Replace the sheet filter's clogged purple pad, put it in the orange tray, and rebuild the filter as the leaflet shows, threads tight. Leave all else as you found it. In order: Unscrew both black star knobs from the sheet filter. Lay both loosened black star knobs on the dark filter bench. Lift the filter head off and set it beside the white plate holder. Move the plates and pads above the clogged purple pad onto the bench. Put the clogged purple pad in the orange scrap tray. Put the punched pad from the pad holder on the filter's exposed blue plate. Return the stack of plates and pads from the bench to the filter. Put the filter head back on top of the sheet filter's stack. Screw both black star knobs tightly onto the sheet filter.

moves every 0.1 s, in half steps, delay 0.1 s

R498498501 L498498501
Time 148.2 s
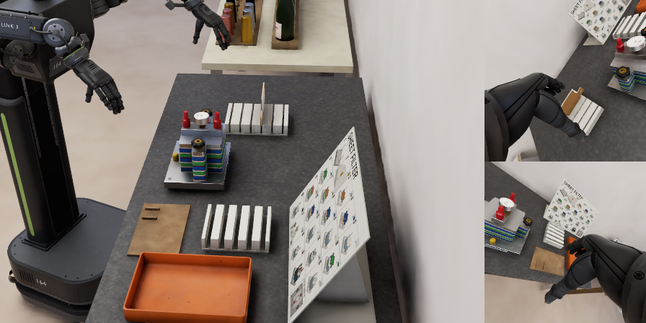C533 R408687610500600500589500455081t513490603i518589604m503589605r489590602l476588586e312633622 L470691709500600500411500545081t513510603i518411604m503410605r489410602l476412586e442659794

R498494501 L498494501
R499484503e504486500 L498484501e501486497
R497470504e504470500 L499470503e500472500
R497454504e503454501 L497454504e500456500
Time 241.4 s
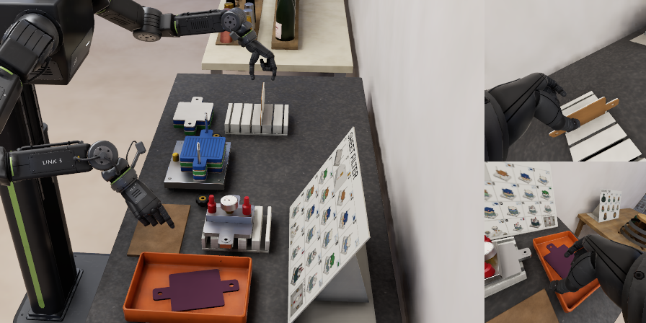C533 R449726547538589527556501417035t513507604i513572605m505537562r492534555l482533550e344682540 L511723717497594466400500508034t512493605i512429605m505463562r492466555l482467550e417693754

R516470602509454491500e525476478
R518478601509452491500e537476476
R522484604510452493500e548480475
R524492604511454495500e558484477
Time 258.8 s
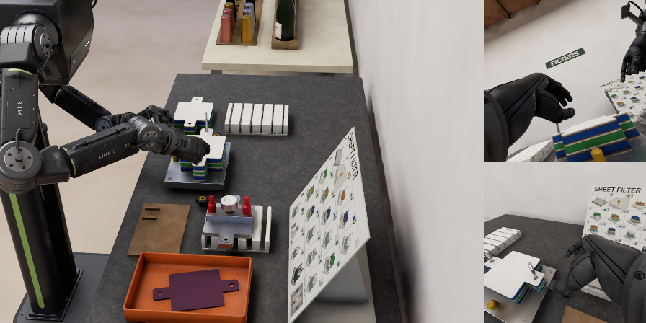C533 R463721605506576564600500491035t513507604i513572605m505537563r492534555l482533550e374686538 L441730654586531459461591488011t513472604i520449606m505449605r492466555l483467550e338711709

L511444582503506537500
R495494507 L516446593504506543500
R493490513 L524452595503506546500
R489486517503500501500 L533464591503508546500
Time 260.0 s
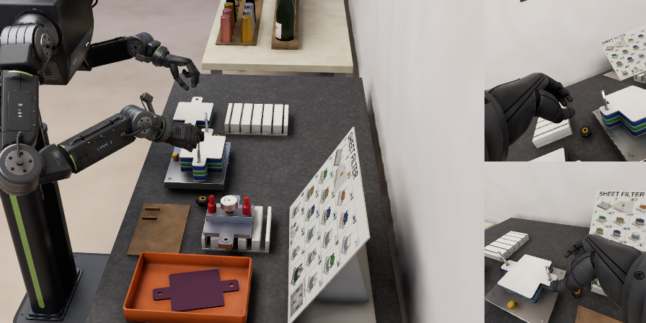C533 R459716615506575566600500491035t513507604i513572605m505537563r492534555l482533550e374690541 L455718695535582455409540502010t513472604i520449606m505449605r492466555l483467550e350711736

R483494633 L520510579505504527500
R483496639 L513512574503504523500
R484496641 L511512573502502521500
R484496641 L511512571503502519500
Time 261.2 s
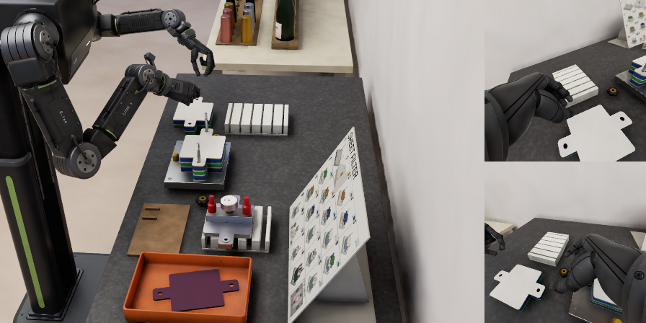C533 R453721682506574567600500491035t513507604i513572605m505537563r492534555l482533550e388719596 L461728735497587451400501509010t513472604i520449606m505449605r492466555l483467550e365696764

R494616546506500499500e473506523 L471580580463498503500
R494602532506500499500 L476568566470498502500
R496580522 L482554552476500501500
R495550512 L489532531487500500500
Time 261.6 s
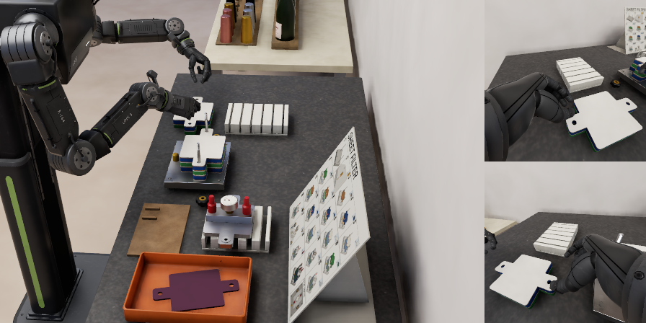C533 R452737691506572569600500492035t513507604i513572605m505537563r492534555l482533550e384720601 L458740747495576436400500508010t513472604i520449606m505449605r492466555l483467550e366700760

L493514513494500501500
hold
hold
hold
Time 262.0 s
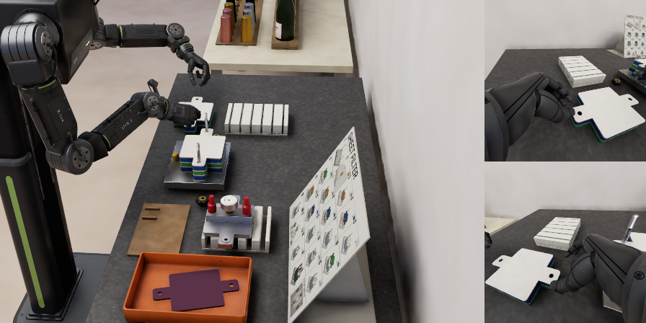C533 R451745694506571570600500492035t513507604i513572605m505537563r492534555l482533550e382721602 L456745752494570429400500508010t513472604i520449606m505449605r492466555l483467550e368701759

hold
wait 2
R500498496 L498498496
hold
hold
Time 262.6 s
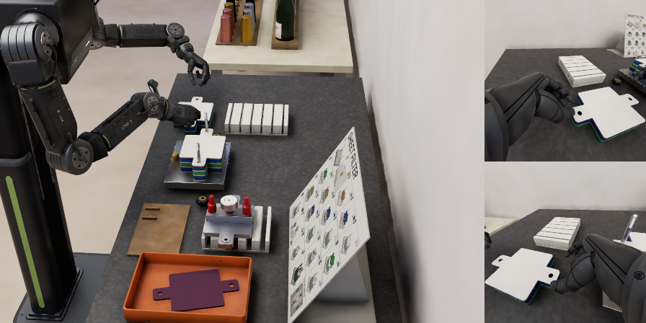C533 R451745693506571570600500492035t513507604i513572605m505537563r492534555l482533550e382721602 L456745752494571429400500508010t513472604i520449606m505449605r492466555l483467550e368701759

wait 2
Lt500501500i500498500
Lt499509502i499488502m500506495
Lt500522502i498475502m499515479
Lt500531500i495469499m500515466
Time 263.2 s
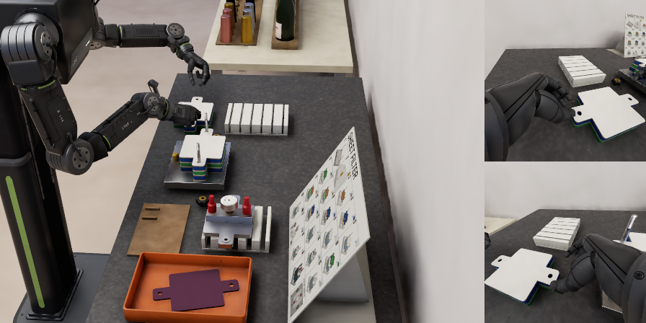C533 R452745693506571570600500492035t513507604i513572605m505537563r492534555l482533550e382721602 L456745752494571429400500508017t512477605i520442607m505453602r492466555l483467550e368701759

Lt501530497i496474496m500507466
Li495485496m501500481
Lt500509498m501500493
Lm500499496
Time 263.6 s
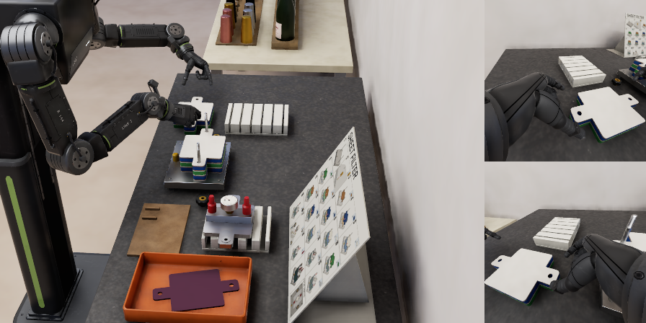C533 R452745693506571570600500492035t513507604i513572605m505537563r492534555l482533550e382721602 L456745752494571429400500508058t513509604i514412604m505464566r492466555l483467550e368701759

Lm500499497
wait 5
R496516493 L499516503t500499500i499503501
R495536491502502499500 L502536504500502500500t500494501i499512501
R496558500 L502558495t500489501i500516501
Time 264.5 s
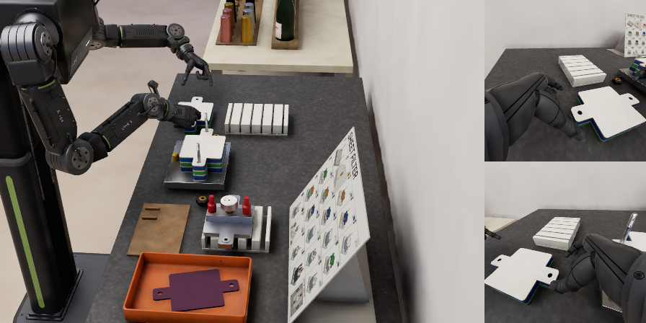C533 R451747693506571570600500492035t513507604i513572605m505537563r492534555l482533550e382721602 L456747753494571429400500508059t513509603i513413604m505463563r492466555l483467550e369701759

R497568513 L500568482t500485501
R499564525500502500500 L498564470502502499500t500493501i500503501
R499552532 L495552464t500499500i500502501
R499536532e509496536 L495536464t500497500i500501500
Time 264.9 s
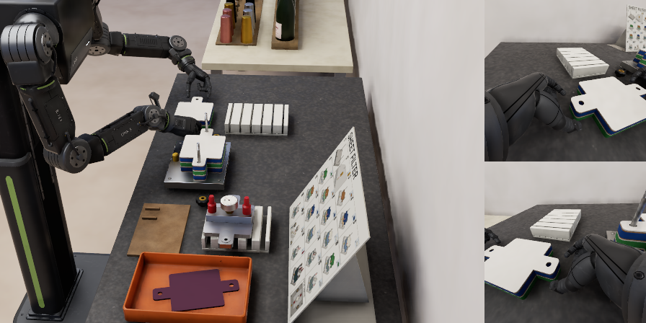C533 R451758695507570571600500490035t513507604i513572605m505537563r492534555l482533550e380721605 L456758750493570429400500510040t513497605i513426606m505463563r492466555l483467550e372705756

R498524528e515496526 L493524470i500504500
R500512518 L496512479t500490500i500509500m500500498r500500498l500500499
L496506488t500499500i500499500m501500500r500500501l500500501
Lt500498500i500502500m500501500r499500500
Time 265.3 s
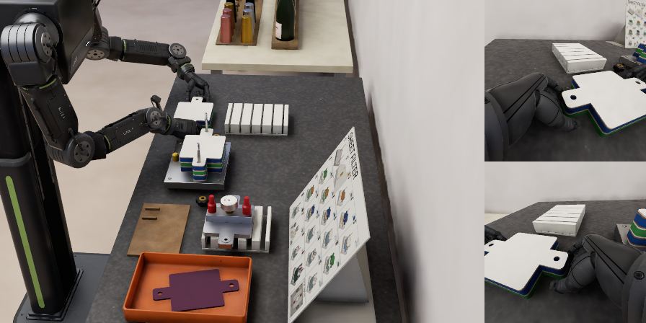C533 R452762700507570571600500490035t513507604i513572605m505537563r492534555l482533550e381721610 L456762745493571430400500510031t513492605i513433606m505463562r492466554l483467549e372707752

Lt499502499i500495499m500500501r500500501l500500501
Lt499502499
Lt499503500i500496500
Rt500505500i500494500 Lt499495500i500505500
hold
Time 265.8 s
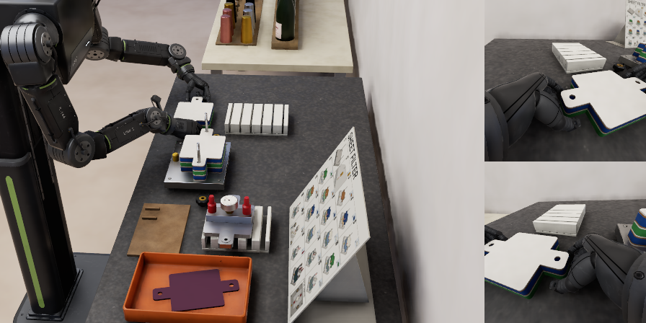C533 R452762700507571571600500490035t513507604i513572605m505537563r492534555l482533550e381720611 L456762745493571430400500510034t513492604i513428605m505463562r492466555l482467550e372707752

Ri500494500 Lt499495500i500505500
Rt500504500i500495500 Lt499495500i500505500
Rt500504500i500495500 Li500505500
Ri500496500 Lt499496500
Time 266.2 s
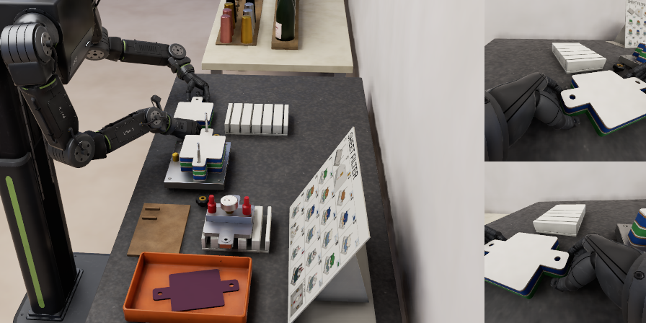C533 R452762700507571570600500490027t513511604i513565605m505537563r492534555l482533550e381720611 L456762745493571430400500510027t514488605i513433605m505463562r492466555l482467550e372707752

Rt499504500i500496500 Lt499496500i500505500
Rt499504500i500501500 Lt499496500i500505500
Rt499504500i500501500 Lt499496500
Rt500501500i500499500 Lt499495500i499500500
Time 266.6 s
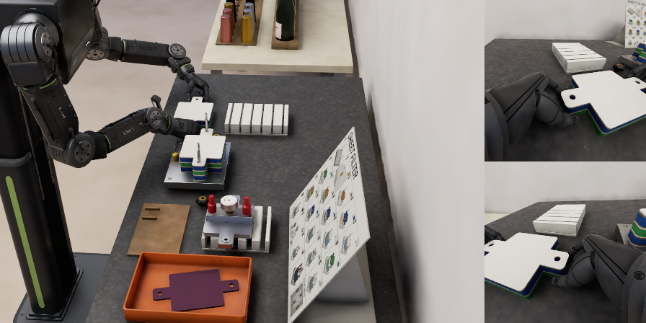C533 R452762700507571571600500490022t513515605i513563605m505537563r492534555l482533550e381720611 L456762745493571430400500510021t514485605i513438606m505463562r492466555l482467550e372707752

Rt500505499i501493499m500500499r500500499l500500499 Lt499497499i500504499
Rt500504499i500494499m500500497r500500497l500500498 Lt499493498i500509498m500500498r499500499l500500498
Rt499505499 Lt500490498i501512498m500500497r500500497
Rm500500497l500500498 Ll501500498
Rm500500497r500500498 Lt500489498i501511498m500500497l501500498
Rl500501498 Lr500500498
Re512498492 L499498498m500500497r500500498l500500498
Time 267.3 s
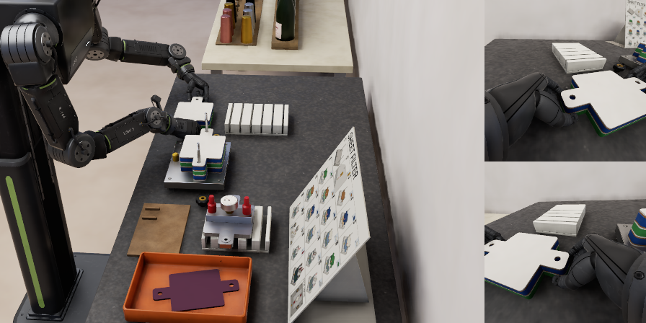C533 R452762700507571571600500490020t513516604i512561605m505537558r492534552l482533547e381720611 L456762745493571430400500510019t514483604i513439605m505463559r492467552l483467547e372707752

hold
Lm500500497r500500498l500500498
Lt500493499i501508499r500500498
Lt499496499i500505499r499499498l500499499
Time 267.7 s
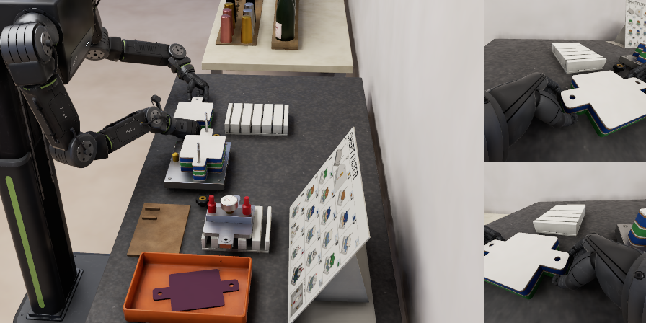C533 R452762700507571570600500490020t513516604i512561605m505537557r492534551l482534546e383720610 L456762745493571430400500510019t513483604i513439605m505463556r492467550l482467545e372707752

Lr499499500
Lm500500501r499498500
Lr500499501l500500501
R499498498
hold
L497496499
R499492498e508500494 L497490499
R499484498 L497484499
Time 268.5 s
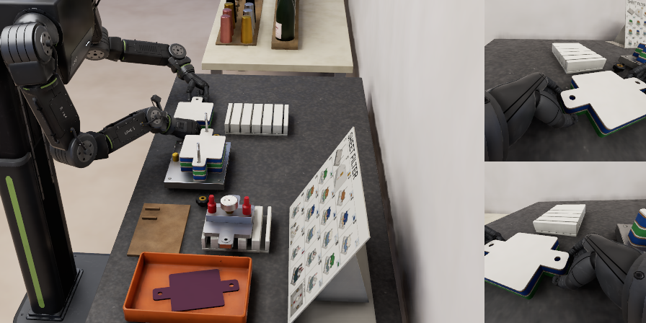C533 R452762700507571570600500490020t513516604i512561605m505537557r492534551l482534546e383720610 L456762745493571430400500510020t513484604i512439605m505463556r492465550l482466546e372707752

R498476496 L499476498
R498472496t501504500 L498470496
R498476496 L499476498
Rt501506499i501494499r500501499 L497484499t501493499i501506499m500500501
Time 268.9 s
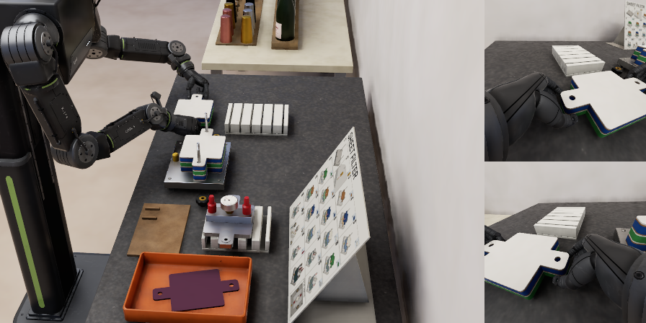C533 R452759700507571570600500490021t512516604i512561605m505537557r492534551l482534546e384720608 L456758745493571430400500510020t513484604i512439605m505463556r492465550l482466546e370707753

Rt501507499i501493499m500500499 Lt501492499i501507499
Rt500508499i501492499m500500498r500501498l501500499 Lt501491499i501508499m500500499r500500499l500499499
Rt500509499i501491499l500501498 Lt501491499i501509499r500499498
Rt501510498i501490498m500500498r500501498 Lt501490499i502511498m500500498l500499498
R496490497t501511498m500500498r500501498 L499490498m500499498r500499498
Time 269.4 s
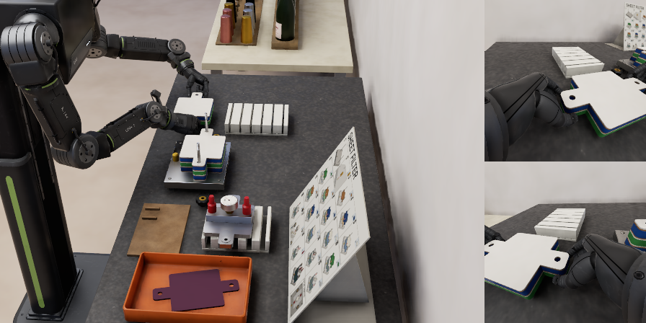C533 R452758700507571570600500490020t512517605i512561605m505537555r492535549l482535544e384720608 L456757745493571430400500510020t513483604i512439606m505463555r492465549l482465545e370706754

R497478499l500500499 L499478498t501489498
R497460499m500501498 L497462499l500500499
R499444498 L497446499
R498426496 L497428499
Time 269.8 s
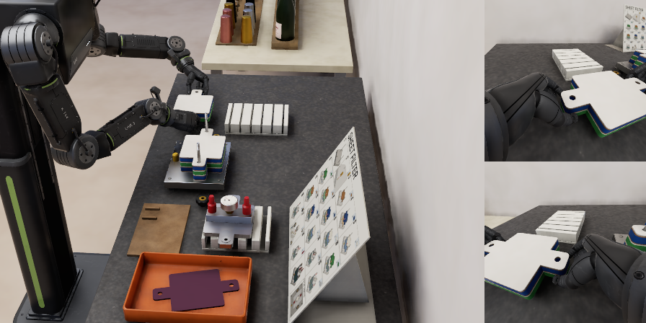C533 R452753700507571570600500490020t512517605i512561605m505537553r492536547l481535543e384720608 L456754745493571430400500510020t513483605i513439606m505462554r492464547l481465543e369705755

R497412495e520496490 L498412496498500501500
R497404486 L498402487
R498400470498500501500 L499400471
R499404445 L499406449
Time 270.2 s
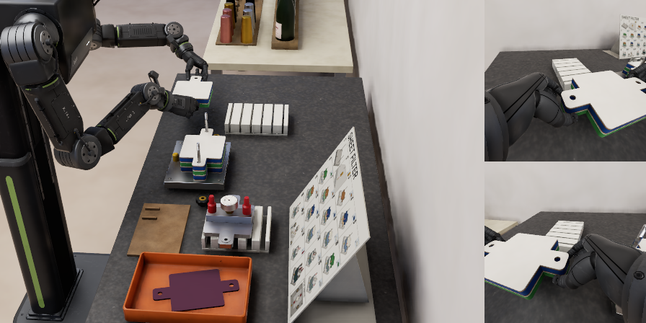C533 R452739699507571570599500490020t513517605i512561605m505538553r492536547l481535543e387720606 L456740744493571430400500509020t513483605i513439606m505462554r492464547l481465543e365702758

R497416420 L498416422
R501434401e510492419 L499430402
R502448389e507486404 L502444389
R508460384e505482396 L505456383
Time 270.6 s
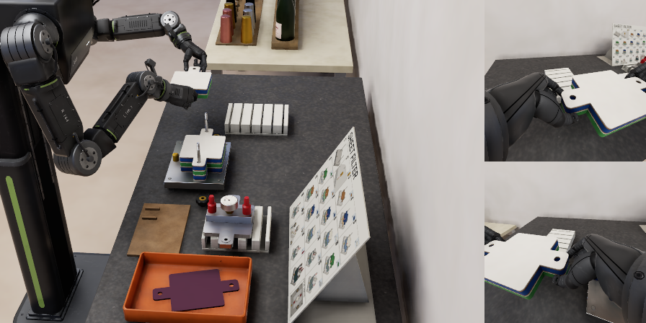C533 R452726686507571570599500490020t513517605i512561605m505538553r492536547l481535543e388719597 L456726731493571430400499510020t514483605i513439606m505462554r492464547l481465543e362699760

R513470381500498500500 L510466380
R519478380 L517476379
R526484379 L521482379
R527488378 L526488379
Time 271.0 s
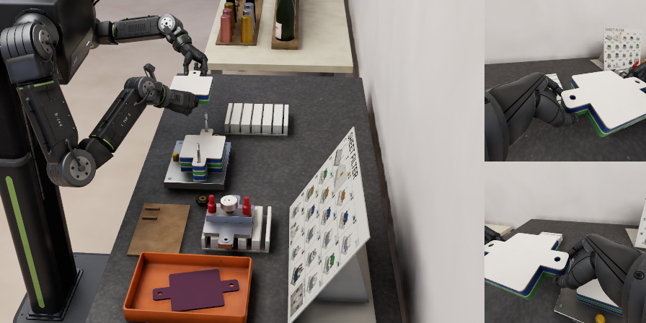C533 R454721666506571570600501491020t513517605i512561605m505538553r492536547l481535543e389716580 L458721711493571430400499510020t514483605i513439606m505462554r492464547l481465543e364701759

R530490379e493446394 L529490377
R527492383e490442397 L529492382
R526494388e487438405 L528494387
R520498400e483442419 L524496398
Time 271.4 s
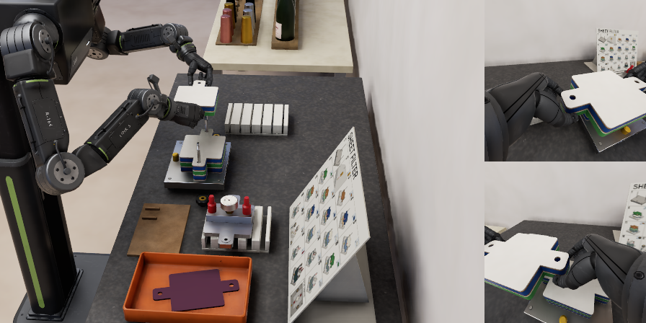C533 R459720646506571570600501491020t513517605i512561605m505538553r492536547l481535543e387707562 L463720691493571429400499510020t514483605i513439606m505462554r492464547l481465543e374707753

R517502410e483446432 L519500409
R513506424 L514504423
R509508435 L511508434
R506510445 L508510444
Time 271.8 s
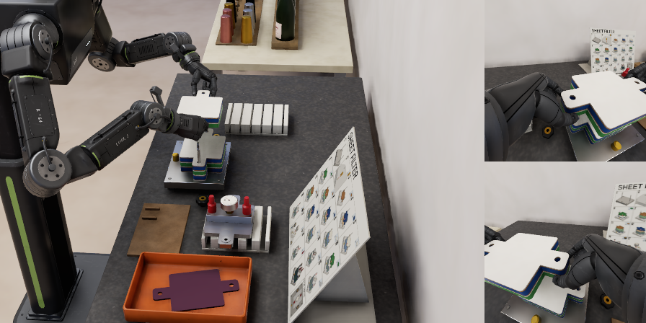C533 R463721631506571570600501491020t513517605i512561605m505538553r492536547l481535543e384698550 L466721676493570429400499510020t514483605i513439606m505462554r492464547l481465543e382713743

R506508454 L505508453
R503506467 L503504467
R502502481 L500502482
hold
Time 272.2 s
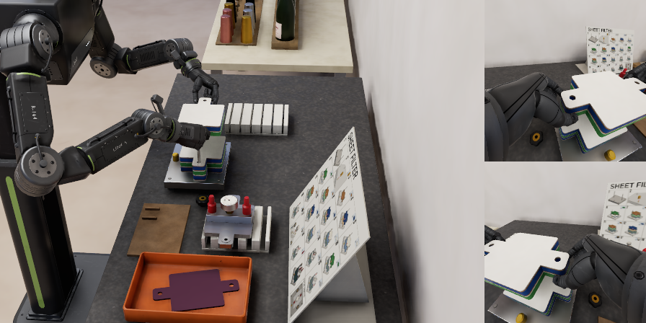C533 R464722624506571570600500491020t512517605i512561605m505538553r492536547l481535543e382693544 L468722669493570429400500510020t513483605i513439606m505462554r492464547l481465543e384716737

hold
L498498501
hold
hold
hold
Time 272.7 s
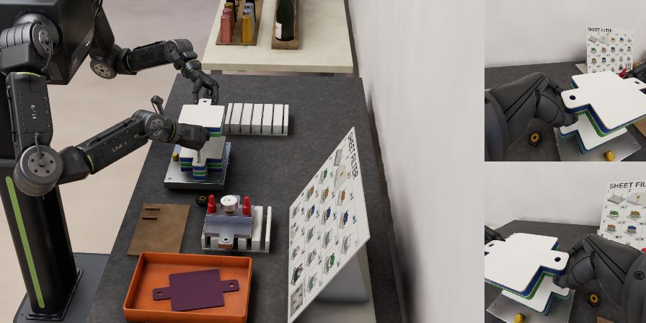C533 R464722623506571570600500491020t512517605i512561605m505538553r492536547l481535543e382692544 L468722668493570429400500510020t513483605i513439606m505462554r492464547l481465543e385716736

R496498502
R496498505 L497498504
hold
hold
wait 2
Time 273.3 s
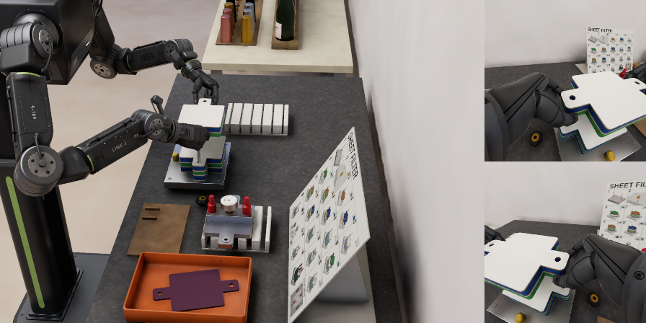C533 R464722624506571570600500491020t512517605i512561605m505538553r492536547l481535543e382693544 L468722669493570429400500510020t513483605i513439606m505462554r492464547l481465543e385716736

R498502501 L498502501
R499506503 L499506503
R499508503 L499508503t502489498m500500499
R498508501 L499508503
R498508501 L498508501
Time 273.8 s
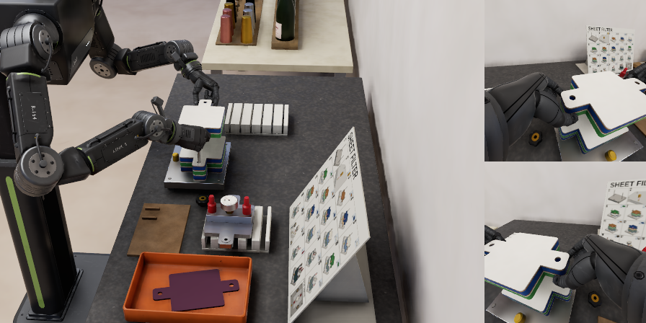C533 R464723624506571570600500491020t512517605i512561605m505538553r492536547l481535543e382693544 L468724669493570429400500510020t513483605i513439606m505462553r492464547l481465543e384716737

R498506501 L498508501
R498506501 L498508501
R497506499 L498508501
hold
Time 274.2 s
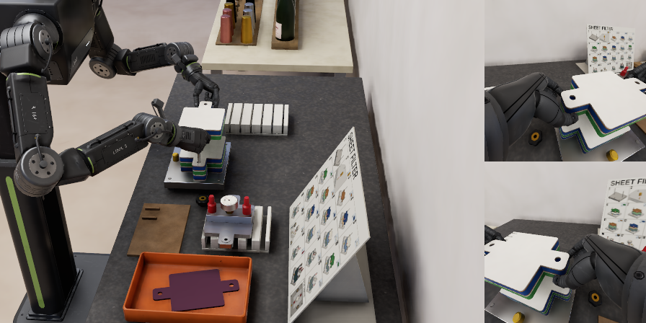C533 R464725624506571570600501491020t512517605i512561605m505538553r492536547l481535543e382694545 L468725669493570429400500510020t514483605i513439606m505462553r492464547l481465543e384716737

L496500502499498498500
L496498502
hold
R498498501 L498498501500500500500
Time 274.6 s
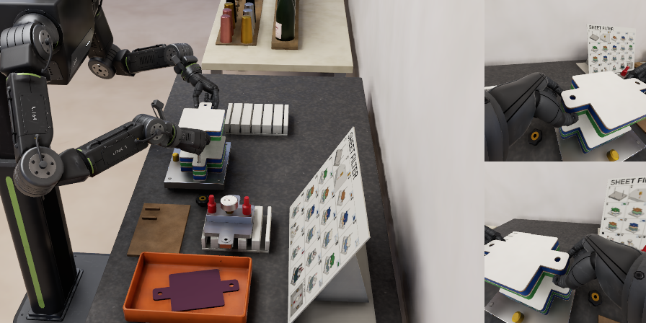C533 R464726624506571570600501491020t512517605i512561605m505538553r492536547l481535543e381694545 L468726669494570429400500509020t514483605i513439606m505462553r492464547l481465543e383716736

hold
R498500501
R498502501 L498500501
R498506501 L498504501
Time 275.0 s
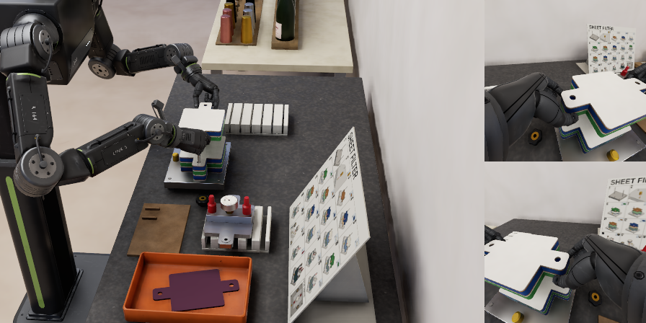C533 R464726624506571570600501491020t512517605i512561605m505538553r492536547l481535543e382694545 L468726669493570429400500509020t514483605i513439606m505462553r492464547l481465543e383716736

R497510499 L497510499
R497512499 L497514499
R498514501 L498516501
R498514501 L498514501
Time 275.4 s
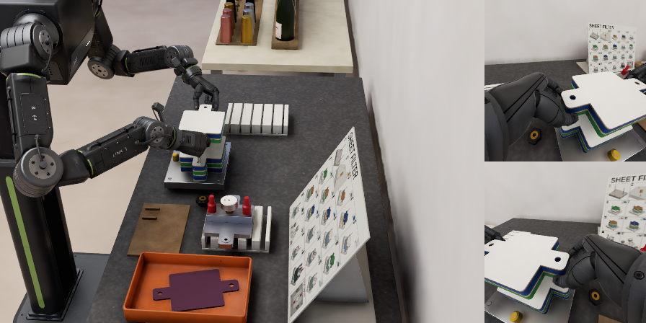C533 R464727624506571570600501491020t512517605i512561605m505538553r492536547l481535543e381694545 L468727669493570429400500509020t514483605i513439606m505462553r492464547l481465543e383716736

R498512501 L498512501
R498510501 L498510501
R496508502 L498510501
R496506502
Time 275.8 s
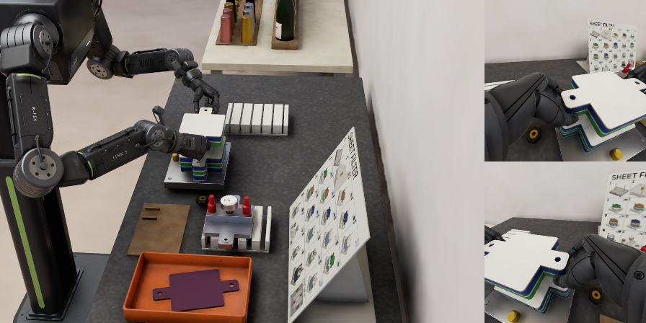C533 R464730624506571570600500491020t512517605i512561605m505538553r492536547l481535543e381695546 L468730669493570429400500509020t514483605i513439606m505462553r492464547l481465543e382716736

L498504501
hold
R498500501
hold
hold
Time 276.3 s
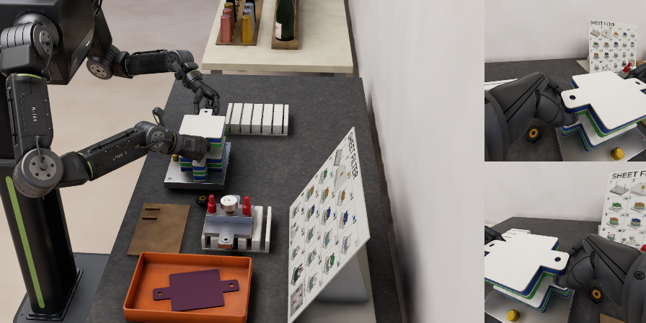C533 R464731624506571570600500491020t512517605i512561605m505538553r492536547l481535543e381696546 L468731669493570429400500509020t514483605i513439606m505462553r492464547l481465543e382716736

hold
R498502501 L498502501
R498508501 L498508501
R496514502 L498514501
R496518502 L498518501
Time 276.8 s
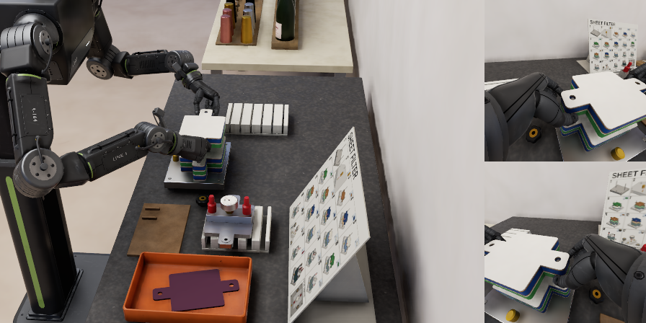C533 R464732624506571570600500491020t512517605i512561605m505538553r492536547l481535543e381696546 L468732669494570429400500509020t514483605i513439606m505462553r492464547l481465543e382716736

R496520500 L498518501
R497520499 L498520501
R498520501 L497520499
R498520501 L498520501
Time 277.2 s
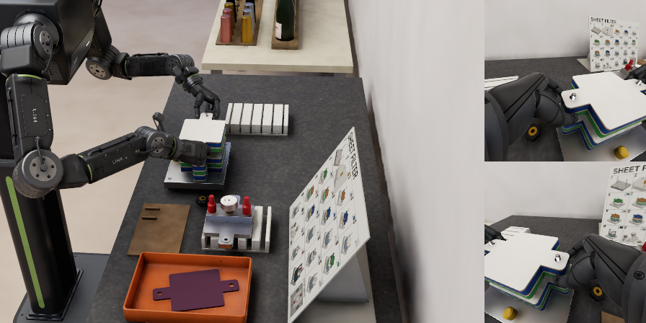C533 R464735624506571570600501491020t512517605i512561605m505538553r492536547l481535543e380697547 L468735669493570429400500509020t514483605i513439606m505462553r492464547l481465543e381716736

R498520501 L498520501
R498518501 L498518501
R498516501 L496516502
L498510501
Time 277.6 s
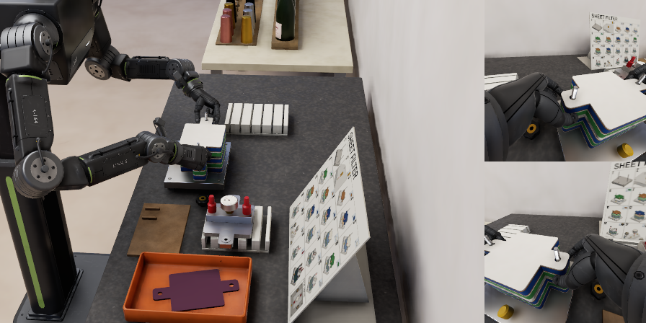C533 R464738624506571570600500491020t512517605i512561605m505538553r492536547l481535543e380698548 L468738669493570429400500509020t514483605i513439606m505462553r492464547l481465543e381717736

hold
L498500501
hold
R498500501
hold
Rt501505499i501495499 Lt501495499i500505499
Rt499500500i499500500 Lt499500500i500501500
Rt500499500i500501500 L498500501t500501500i500499500
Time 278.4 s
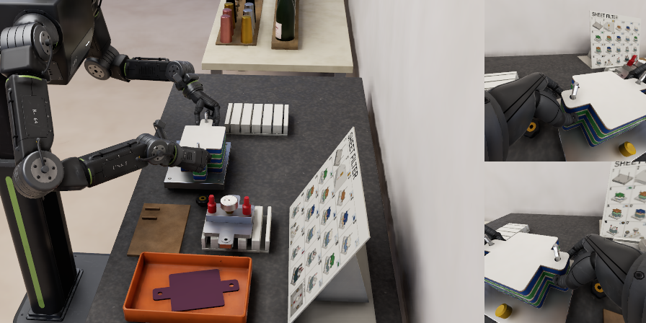C533 R464740624506571570600500491021t513516604i512561605m505538553r492536547l481535543e380698549 L468740669494570429400500509021t514484605i513439606m505462553r492464547l481465543e381717736

Rt500498500i500502500 Lt500502500i500498500
Rt500498500i500502500 Lt500502500i500498500
Rt500497500i500503500 Lt500503500i500497500
Rt500492500i500508500m500499504r500500501l500500501 Lt500507500i500492500m500501504r500500501l500501503
Ri500508500m500500505r500497503l501498503 Lt500507500i500492500m500500505r500502505
Rm500500505r500498505l501498504 Lt499506500m500500505r500501504l501501505
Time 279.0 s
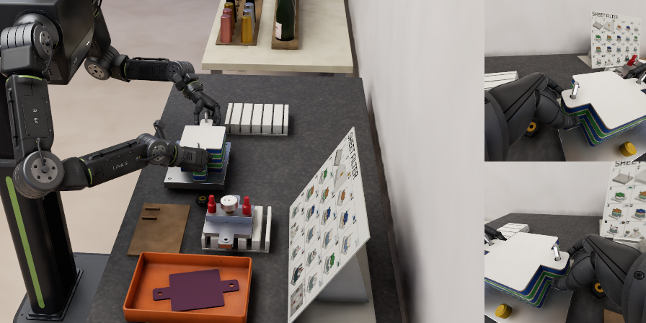C533 R464740624506571570600500491030t513510605i512568605m505537555r492536548l481535544e380698549 L468740669493570429400500509029t514490605i513432606m505463555r492464548l481466544e380717736

Rm500500505r500499503l500499502 Lt499503500m500500505
R498500501i501501500m500499504r500500502l500500501 Lm500501504r500500502l500500502
Rm500499504r500500502l500500501 Lm500501504l500500501
R497494490 L498494510r500500502l500500501
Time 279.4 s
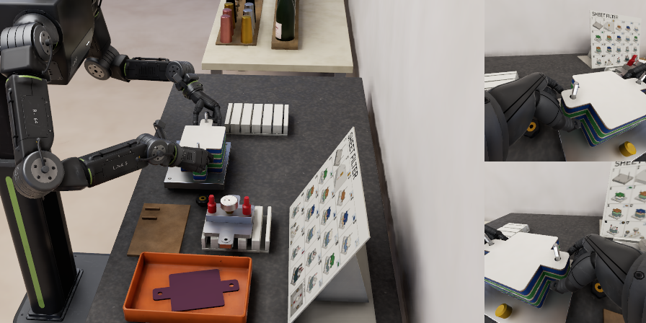C533 R464740624506571570600500491035t513507605i512572605m505537561r492534552l482533547e380698549 L468740669494570429400500509035t513494605i513428606m505463561r492465552l482466548e380717735

R496486471r500500502l500500501 L500484527
R497478454495494498500r500500502l500500501 L500476540502498499500r500500502l500500501
R497472450482488496500l500500501 L500470545504498500500
R500468451470482495500l501500501 L500470540
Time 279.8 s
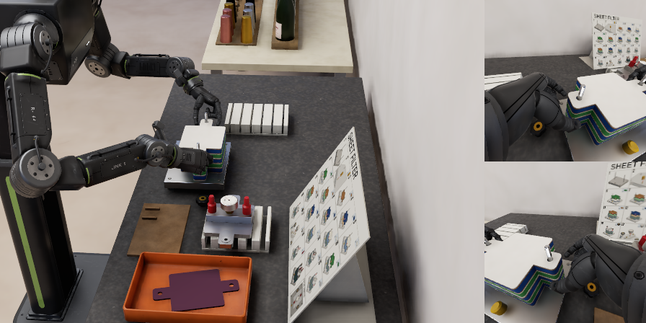C533 R463738619505572569600500492035t513506605i513572605m505536562r492534554l482533548e379695545 L468738673494571430400500509035t513494605i513428606m505464562r492465554l482467549e380716738

R502468456461480495500r500500501l501500501 L500470531504500500500r500501501l501501501
R502470461457478495500l500500501 L500472527504500500500
R502470465456476493500l500500501 L500472522504500500500
R501472466457476495500 L500474522504500500500
